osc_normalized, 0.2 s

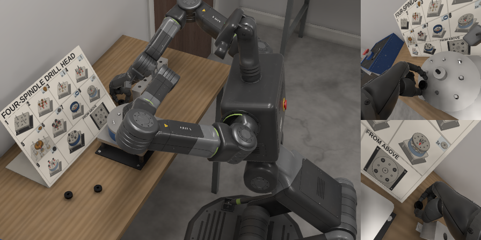R 544 -114 20, 0 1 -100, 99 -17 0, 12, tips 15 28 124, 15 64 125, 6 45 63, -10 43 56, -22 41 51. L 407 119 129, 0 0 -100, -86 -50 0, 5, tips -2 -33 125, 32 -61 125, 6 -44 69, -10 -41 62, -21 -41 56. Camera -45 1357 1391, 17 -71 -68, -97 -23 0

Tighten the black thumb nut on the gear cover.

[0.000, 0.000, 0.000, 0.000, 0.000, 0.000, 1.00, 0.000, 0.000, 0.000, 0.000, 0.000, 0.000, 0.000, 0.000, 0.000, 0.000, 0.000, 0.000, 0.000, 0.000, 0.000, 0.001, 0.002, 0.000, 0.000, 0.000, 0.000, 0.70, 0.065, 0.042, 0.000, -0.055, -0.046, 0.000, 0.000, 0.000, 0.000, 0.000, 0.000, 0.000, 0.000, 0.000, 0.000]
